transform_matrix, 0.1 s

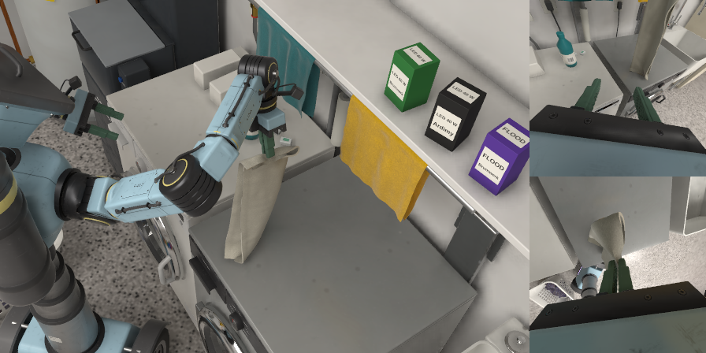R 201 -589 387, -19 -18 -96, -68 -69 26, 5. L 270 -170 297, 17 -88 -45, -99 -15 -7, 58. Camera -727 -746 1422, 63 11 -77, 21 -98 3
right matrix: 0.710 -0.679 -0.187 0.201 -0.704 -0.686 -0.185 -0.589 -0.003 0.263 -0.965 0.387; gripper: 0.005
left matrix: 0.007 -0.986 0.166 0.270 -0.452 -0.151 -0.879 -0.170 0.892 -0.069 -0.447 0.297; gripper: 0.058

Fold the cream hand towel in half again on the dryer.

right matrix: 0.710 -0.679 -0.186 0.187 -0.704 -0.686 -0.185 -0.610 -0.002 0.262 -0.965 0.374; gripper: 0.000
